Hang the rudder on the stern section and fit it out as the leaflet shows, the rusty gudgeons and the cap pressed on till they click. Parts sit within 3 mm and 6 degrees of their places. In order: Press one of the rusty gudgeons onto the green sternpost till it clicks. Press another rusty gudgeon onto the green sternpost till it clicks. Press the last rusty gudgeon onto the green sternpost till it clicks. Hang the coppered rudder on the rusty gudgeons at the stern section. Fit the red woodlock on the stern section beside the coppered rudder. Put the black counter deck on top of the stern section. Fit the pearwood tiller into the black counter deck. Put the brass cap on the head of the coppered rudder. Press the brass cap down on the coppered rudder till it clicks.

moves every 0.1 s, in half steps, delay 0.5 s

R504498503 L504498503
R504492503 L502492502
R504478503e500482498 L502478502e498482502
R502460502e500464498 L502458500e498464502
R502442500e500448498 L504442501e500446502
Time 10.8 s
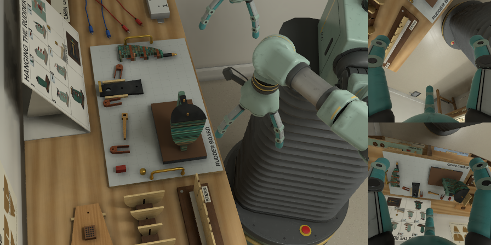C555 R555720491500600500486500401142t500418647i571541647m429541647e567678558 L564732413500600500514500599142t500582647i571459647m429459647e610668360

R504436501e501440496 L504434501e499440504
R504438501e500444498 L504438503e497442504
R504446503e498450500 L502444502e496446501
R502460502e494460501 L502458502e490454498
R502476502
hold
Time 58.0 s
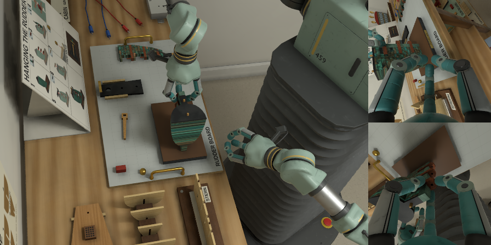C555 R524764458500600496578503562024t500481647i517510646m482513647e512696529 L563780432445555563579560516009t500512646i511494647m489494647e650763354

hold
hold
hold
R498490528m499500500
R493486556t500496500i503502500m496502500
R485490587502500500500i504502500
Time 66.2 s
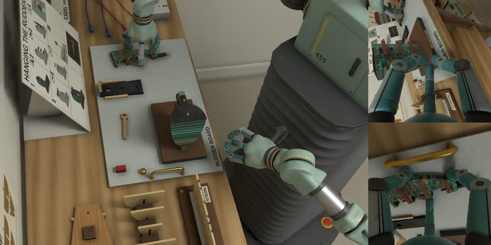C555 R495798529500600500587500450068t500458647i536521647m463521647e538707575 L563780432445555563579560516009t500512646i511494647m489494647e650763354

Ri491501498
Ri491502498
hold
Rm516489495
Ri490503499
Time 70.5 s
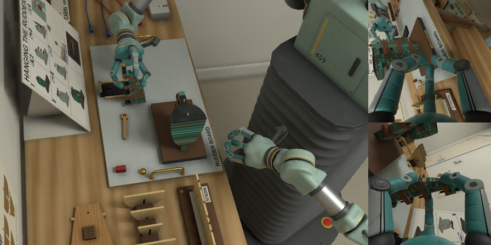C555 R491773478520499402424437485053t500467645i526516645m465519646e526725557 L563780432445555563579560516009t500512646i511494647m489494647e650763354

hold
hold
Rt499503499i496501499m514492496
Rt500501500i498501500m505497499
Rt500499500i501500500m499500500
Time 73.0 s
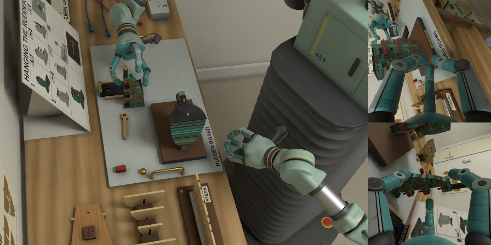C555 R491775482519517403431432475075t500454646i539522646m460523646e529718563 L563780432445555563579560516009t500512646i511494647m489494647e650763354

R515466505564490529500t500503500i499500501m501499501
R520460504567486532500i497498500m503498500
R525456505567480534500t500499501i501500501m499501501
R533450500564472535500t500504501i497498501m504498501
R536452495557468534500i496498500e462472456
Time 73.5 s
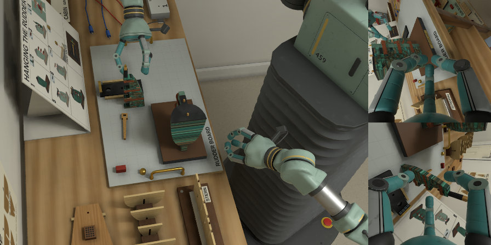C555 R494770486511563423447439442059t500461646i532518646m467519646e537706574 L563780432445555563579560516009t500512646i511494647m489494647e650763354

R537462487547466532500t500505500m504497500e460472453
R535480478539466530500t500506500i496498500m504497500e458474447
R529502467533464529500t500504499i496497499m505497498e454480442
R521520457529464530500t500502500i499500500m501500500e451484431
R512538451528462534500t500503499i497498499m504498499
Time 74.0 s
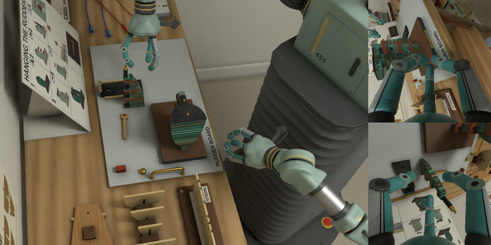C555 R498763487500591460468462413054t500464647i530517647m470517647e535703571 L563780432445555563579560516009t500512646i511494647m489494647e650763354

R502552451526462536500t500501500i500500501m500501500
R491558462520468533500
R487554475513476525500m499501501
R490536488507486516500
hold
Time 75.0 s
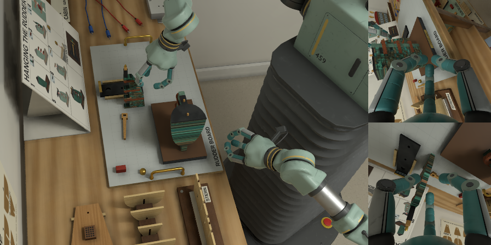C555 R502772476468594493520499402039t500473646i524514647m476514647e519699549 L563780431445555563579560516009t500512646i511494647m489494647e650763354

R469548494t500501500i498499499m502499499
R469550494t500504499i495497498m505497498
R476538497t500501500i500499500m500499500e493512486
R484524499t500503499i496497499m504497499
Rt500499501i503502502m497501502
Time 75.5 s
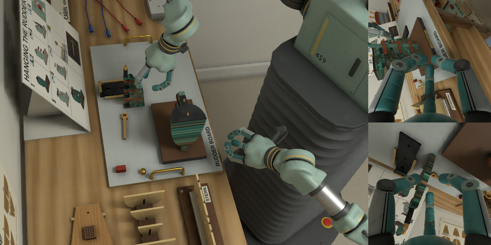C555 R501774476466594493521500402037t500473646i523513647m477513646e518700548 L563780432445555563579560516009t500512646i511494647m489494647e650763354

R498502500
Ri503502501m497502501
Rt500503500i497498500m503499500
Rt500510500i496497500m505498500
Rt500505500i496498500
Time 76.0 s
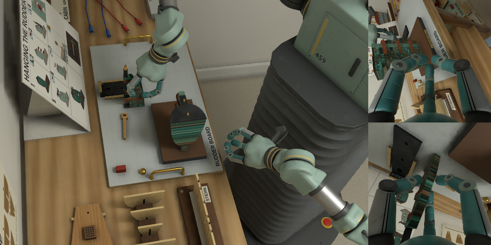C555 R495782475466594494520501402028t500477646i518510645m482510645e517703545 L563780432445555563579560516009t500512646i511494647m489494647e650762354

Rt500505500i496498500m504498500
Rt500500499i499500500m504497500
Rt500504498i496497498m504497498
Rt500507497i493495496m507495496
Rt500508497i493495496
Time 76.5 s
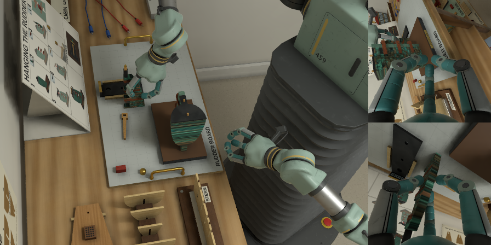C555 R494783475466594494520501402024t500481647i518510647m482510647e517703545 L563780432445555563579560516009t500512646i511494647m489494647e650762354

Rt500508497m504496497
Ri498496498
Rm502495498
Ri496496498m504496498
hold
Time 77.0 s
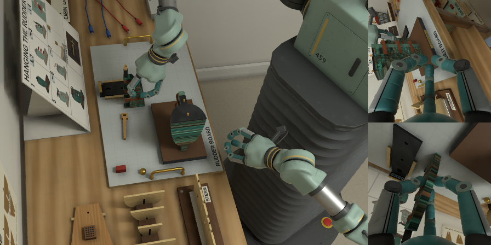C555 R494783475466594494521501402016t500483646i513509645m488509645e517703545 L563780432445555563579560516009t500512646i511494647m489494647e650762354

hold
R508480502502488498500
R516464503503474495500
R526460503505458493500
R536466505506446491500
R542474506508438491500i498496498m501495498
R542480506506436491500
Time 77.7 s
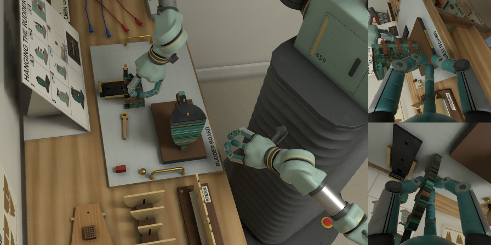C555 R494783475466594494521501402014t500483646i511509644m489509645e517703545 L563780432445555563579560516009t500512646i511494647m489494647e650762354

R542484504504434493500t500507497m502496498
R542488504504434493500
R542488506501432494500e516492524
R540490506499432496500e515492525
R540490506496434497500
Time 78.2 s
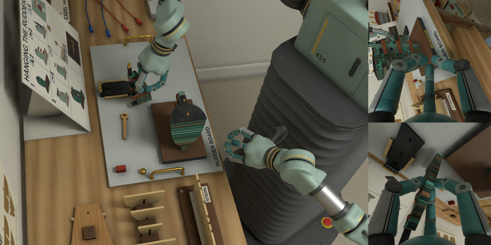C555 R499777476473596488548503412013t500483646i510509644m490509645e519700550 L563780432445555563579560516009t500512646i511494647m489494647e650762354

R540490504496434497500
R542490504494434499500
R542490502492432498500
R543490498490432500500
R544490494489434502500
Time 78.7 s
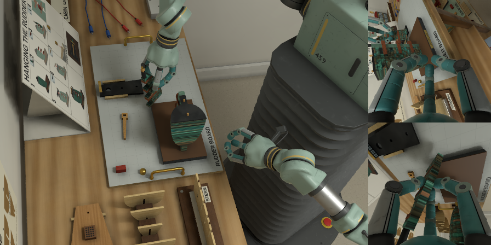C555 R508775477486597480583501444013t500483646i510509644m490509644e523699556 L563780432445555563579560516009t500512646i511494647m489494647e650763354

R542490486489440504500
R537492479489450504500
R526494481493468503500
hold
R507496495498494500500
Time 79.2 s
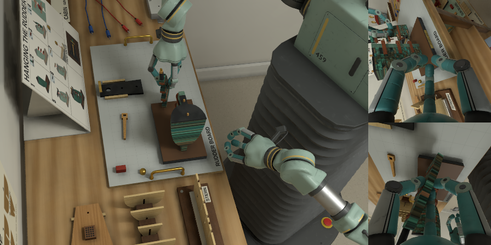C555 R516774477499596472599498489013t500483646i510509644m490509644e526699561 L563780432445555563579560516009t500512646i511494647m489494647e651762354

hold
hold
hold
R506498491493504507500
R508500481487506512500
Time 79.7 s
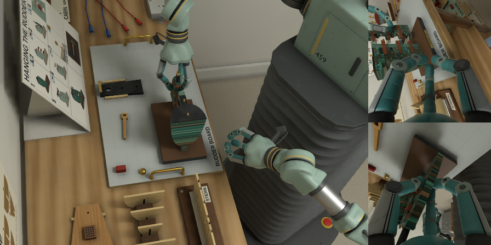C555 R523773474506594467598501521013t500483646i510509644m490509644e526700561 L563780432445555563579560516009t500512646i511494647m489494647e651762354

R510498471487506512500
R511496467e484494476 Le498502500
R507496473
hold
hold
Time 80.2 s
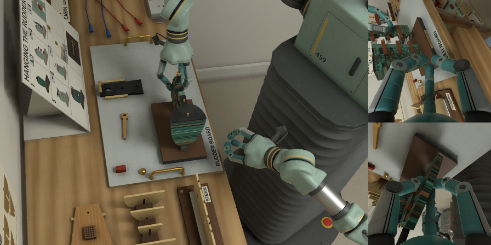C555 R523773474506594466598501521013t500483646i510509644m490509644e527700562 L563780432445555563579560516009t500512646i511494647m489494647e650762354

hold
hold
R504498499500502500500
R504500499
R504502499
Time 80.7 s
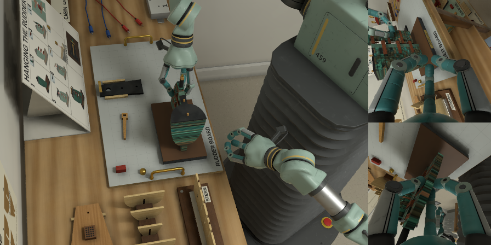C555 R524773469501592461598507518013t500483646i510509644m490509644e525700559 L563780432445555563579560516009t500512646i511494647m489494647e650763354

R504504499
R502504498
R502504498
R502502500
hold
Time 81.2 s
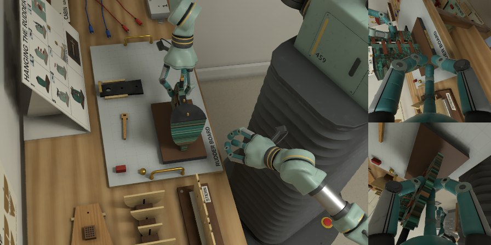C555 R524773468501592460598507518013t500483646i510509644m490509644e525700559 L563780432445555563579560516009t500512646i511494647m489494647e650763354

hold
hold
R504500499t500506497i499497499m501497499
R504502499t500505498i501498500m499498500
R502504498t500504499i502498501m498498501
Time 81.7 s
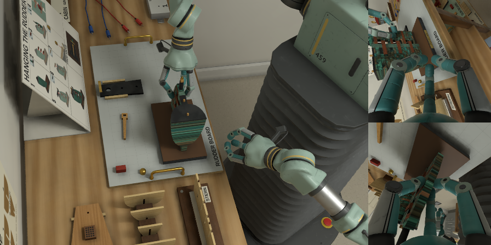C555 R524775468501592461598507517013t500483646i510509644m490509644e524700559 L563780432445555563579560516009t500512646i511494647m489494647e650763354

R502506500t500503499i502499501
Ri503499501m497499501
R504504501t500503499
Rt500502499
R502502498m498499500
Ri502499500
Rm499500500
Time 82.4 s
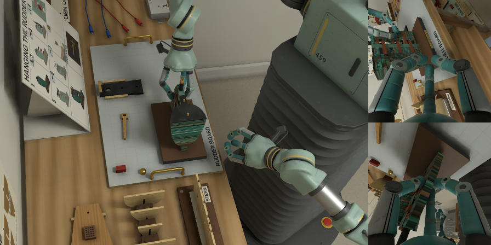C555 R524776468501592460598507518015t500482647i511509645m489509645e524701558 L563780432445555563579560516009t500512646i511494647m489494647e650763354

Rm498499500
hold
hold
R504496499t500503499m500498500
Ri500498500m501498500
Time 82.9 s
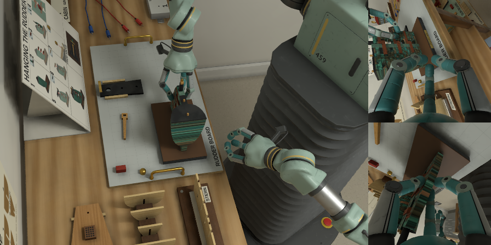C555 R524777468501592460598507517018t500482647i513509645m487509645e524701558 L563780432445555563579560516009t500512646i511494647m489494647e650763354

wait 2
R503496496t500506497i496496498m504496498
R503496495t500507497i494495497m505496497
Rt500508497m505496497
hold
Rt500507497
Rm503495498
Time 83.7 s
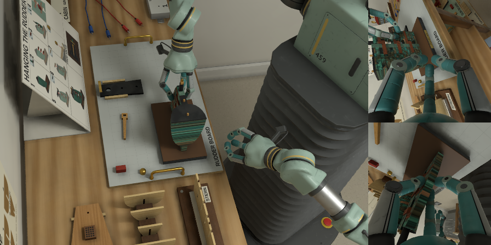C555 R524777468500592461598507517018t500482647i514509645m486509646e524701558 L563780432445555563579560516009t500512646i511494647m489494647e650763354

R504496499
hold
Rt500504498i499498499m501498499
Rt500501500i501500500m499500500
Rt500499500i502501500m498501500
Rt500497500i503501500m497501500
Rt500497499i503502500m496502500
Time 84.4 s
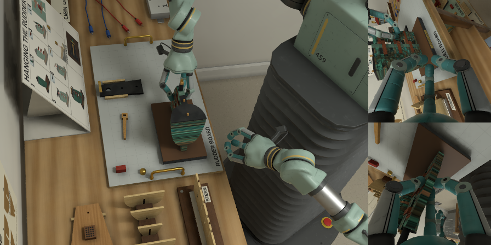C555 R524777467500592461598507517014t500483647i511509644m489509645e524701558 L563780432445555563579560516009t500512646i511494647m489494647e650763354

hold
Rt500498500i502501501m497501501
Ri503500501m497500501
Ri504500501m497500501
Ri503500501m497500501
Ri502500501
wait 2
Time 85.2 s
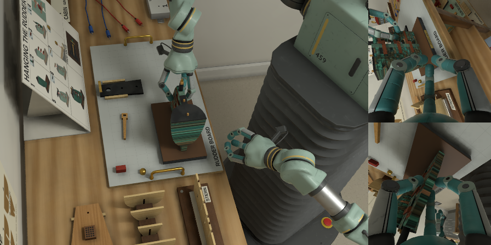C555 R524777467501592460598507518023t500479646i515511645m485511645e524701558 L563780432445555563579560516009t500512646i511494647m489494647e650763354

R504496503t500496500i504502500m496502500
R503492507m496502501
R502476523
R498458540
R495440556500498502500
R494428562502494502500t500501500m501499500
R495412554505486505500i499499500m501500500
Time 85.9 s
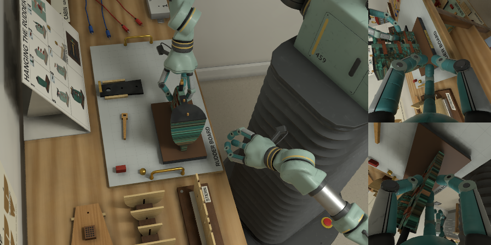C555 R524777467501592460598507517029t500477647i520511646m481511646e524701558 L563780432445555563579560516009t500512646i511494647m489494647e650763354

R497402538509480508500i500500501m501499500
R491412515511478508500i499499500
R479434494511478508500m501499500
R455466469511476508500t500501500i498499500
R432492450511472508500i499500500e442462423
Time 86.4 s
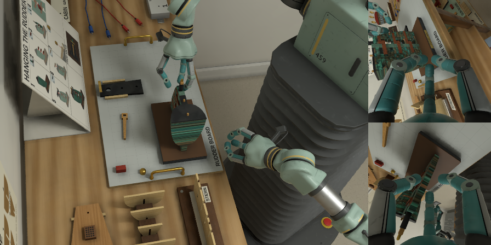C555 R523769476500592461598508518036t500474647i523513646m478513647e531700568 L563780432445555563579560516009t500512646i511494647m489494647e650763354

R413518436514466511500t500504499i495497498m506497498e432458403
R402534428516462513500t500502500i498499500m501499500e428464382
R402544419518458514500t500504499i495497498m505497498e428474367
R408552410518456514500t500501501i500500501m499501501e433482354
R420554400518454512500t500503499i496498499m504498499
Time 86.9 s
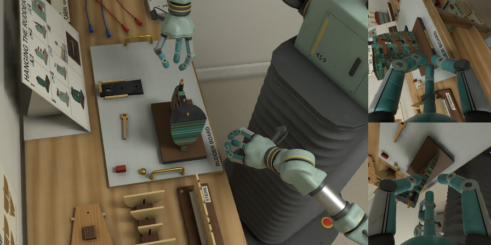C555 R519753479500594466594512533033t500475647i522512647m479512647e532697568 L563780432445555563579560516009t500512646i511494647m489494647e650763354

R434558391518454512500t500499501i501501501m498501501
R448556382516454509500
R463556376516454509500i502501501
R476556373515456507500
R487558371515458505500
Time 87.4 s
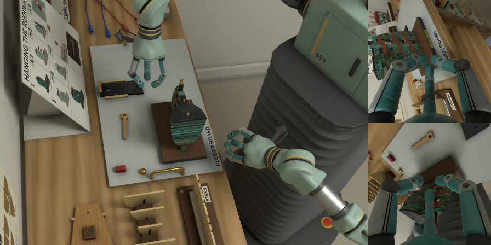C555 R500761464501597477580513559024t500479646i517510646m483509646e518690544 L563780432445555563579560516009t500512646i511494647m489494647e650763354

R494564374515460505500
R497570383513464505500
R499574412509470504500
R499570443507478504500
R501550474
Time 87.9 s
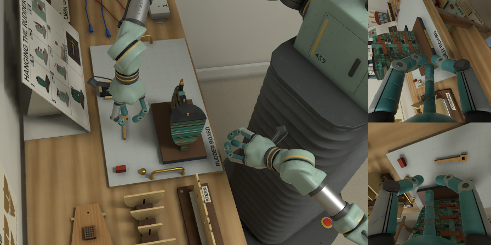C555 R488773440501599490555508583026t500479647i518511647m482510647e510692510 L563780432445555563579560516009t500512646i511494647m489494647e650763354

hold
hold
hold
hold
hold
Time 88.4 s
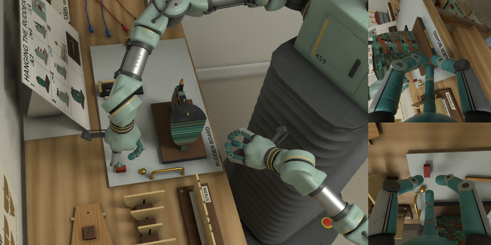C555 R487788419500600500533500594026t500479647i518511647m481510647e514703480 L563780431445555563579560516009t500512646i511494647m489494647e650763354

hold
hold
hold
R501498504
hold
hold
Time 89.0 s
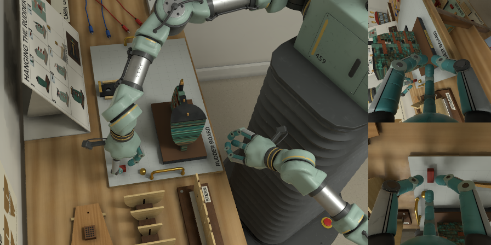C555 R487791417499600500531500595026t500479647i518511647m481510647e515705477 L563780431445555563579560516009t500512646i511494647m489494647e650763354

hold
R502510502500500498500
R501522504
R503532505
R501532504
R502524502
R502514502
R502504500
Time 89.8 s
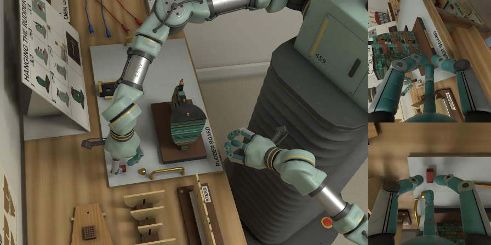C555 R487791417499600500531500595026t500479647i518511647m481510647e515706477 L563780431445555563579560516009t500512646i511494647m489494647e650763354

R504500501
hold
Rt500505500i496498500m504498500
Rt500506500
Rt500506500i496497500m505498500
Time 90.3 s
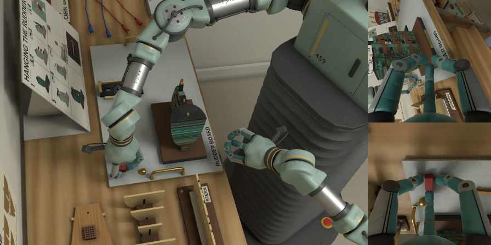C555 R487798418500600500531499595026t500479647i518511647m481510647e515710476 L563780431445555563579560516009t500512646i511494647m489494647e650763354

Rt500504500i496497500m505498500
Rt500503498i497498498m503498498
Rt500505497i494496496m505497496
Rm505497497
Rt500506498i494495497
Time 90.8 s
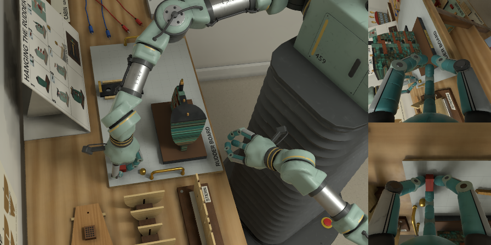C555 R487798418500600500531500595019t500483647i515509647m484509647e516711476 L563780431445555563579560516009t500512646i511494647m489494647e650763354

hold
Rm503498499
hold
hold
R505466503500508500500
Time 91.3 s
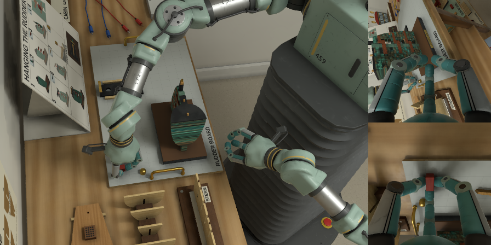C555 R487798418500600500531500595013t500485646i513508646m488507645e516711476 L563780431445555563579560516009t500512646i511494647m489494647e650763354

R509434506500520500500
R520398510500544500500
R535380517500566500500
R551372520500582500500i495494497
R558372524500592500500
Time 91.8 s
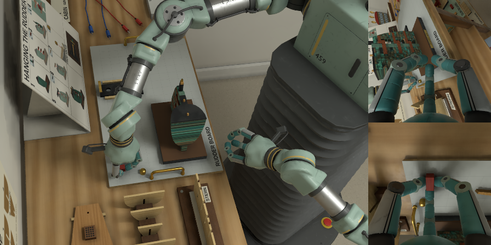C555 R487798418500600500531500595013t500486647i513509646m488507646e516711476 L563780431445555563579560516009t500512646i511494647m489494647e650763354

R564378527500598500500t500506497i494493496
R568384528500600500500i494493497
R576390529500600498500
R583396533500600498500
R595410537500596498500e509440545
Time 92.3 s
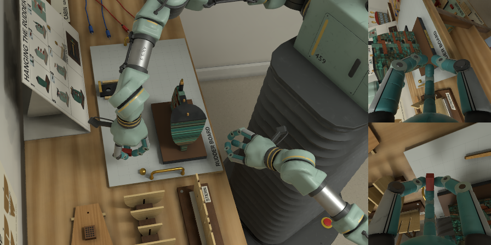C555 R493777420500600500565500576013t500486647i513508646m488507645e513697483 L563780431445555563579560516009t500512646i511494647m489494647e650763354

R600428540500590498500
R591460536500572498500
R572492529500554498500
R546522517500536498500
R525540509500522498500
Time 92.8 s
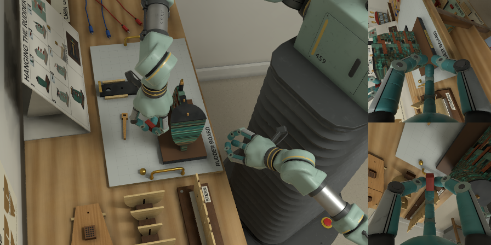C555 R507754426500600499599501515013t500486646i513508646m488507645e513681494 L563780431445555563579560516009t500512646i511494647m489494647e650763354

R511538504500512498500t500505498i496494497m500499500
R506526501
hold
Ri495494497m501500500
R502498502
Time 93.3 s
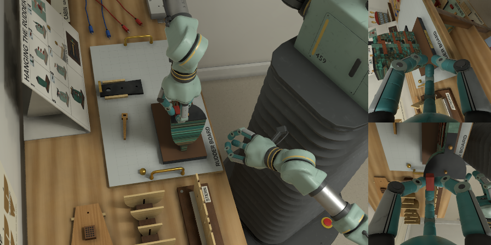C555 R522750432500600499596500472013t500486646i513508647m488507645e514675501 L563780431445555563579560516009t500512646i511494647m489494647e650763354

hold
hold
hold
R502498500t500504498i497496498
Rt500501499i499499499m500499500
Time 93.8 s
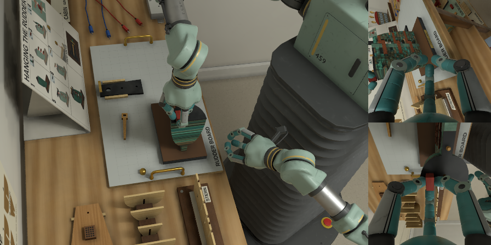C555 R523754432500600499595499468014t500486647i513508646m488507646e513679500 L563780431445555563579560516009t500512646i511494647m489494647e650763354

Rt500499500i501500500m499500500
Rt500498500i502501500m498501500
Rt500497500i503501500m497502500
Rt500496500i504502500m496503500
Rt500495500m496502500
Rt500497500i502501500m497502500
hold
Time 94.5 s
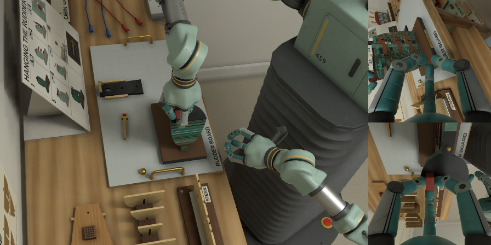C555 R523755432501600499595499468015t500485647i514509647m487507646e513679500 L563780431445555563579560516009t500512646i511494647m489494647e650763354

hold
R502498500504500503500
R503500495525500505500
R505502487553500511500
R508506479576500515500
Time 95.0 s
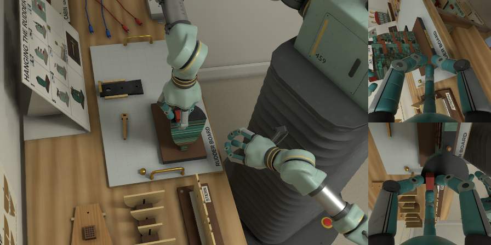C555 R523755432501600499595499468026t500479647i518511647m482510646e513679500 L563780431445555563579560516009t500512646i511494647m489494647e650763354

R509508475588500518500
R509508475586500519500
R508506479578500518500
R509502487553500513500
hold
